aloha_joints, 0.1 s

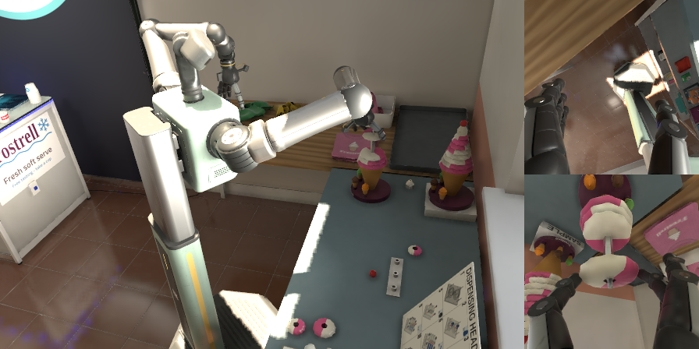R joints 111 30 -110 94 -65 -11 66, 691 -147 1065, 53 0 -85, 3 100 2, 82, tips 0 -54 144, 23 80 145, 0 46 147, -23 81 144. L joints 168 60 -139 136 -84 39 -117, 347 321 1158, 0 0 -100, 0 -100 0, 126, tips 0 76 145, 23 -74 147, 0 -74 147, -23 -74 147. Torso joints 758. Base. Camera -408 -1217 1902, 40 73 -55, 84 -54 -10
[2.933, 1.043, -2.429, 2.378, -1.464, 0.678, -2.050, 1.00, 0.000, 0.076, 0.145, 0.023, -0.074, 0.147, 0.000, -0.074, 0.147, -0.023, -0.074, 0.147, 1.933, 0.515, -1.916, 1.640, -1.137, -0.200, 1.150, 0.65, 0.000, -0.054, 0.144, 0.023, 0.080, 0.145, 0.000, 0.046, 0.147, -0.023, 0.081, 0.144, 0.758, 0.000, 0.000, 0.000]

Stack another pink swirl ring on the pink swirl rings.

[2.930, 1.041, -2.429, 2.376, -1.462, 0.678, -2.051, 1.00, 0.000, 0.076, 0.145, 0.023, -0.074, 0.147, 0.000, -0.074, 0.147, -0.023, -0.074, 0.147, 1.879, 0.515, -1.930, 1.635, -1.096, -0.246, 1.139, 0.53, 0.000, -0.043, 0.145, 0.023, 0.079, 0.145, 0.000, 0.029, 0.145, -0.023, 0.081, 0.144, 0.758, 0.000, 0.000, 0.000]
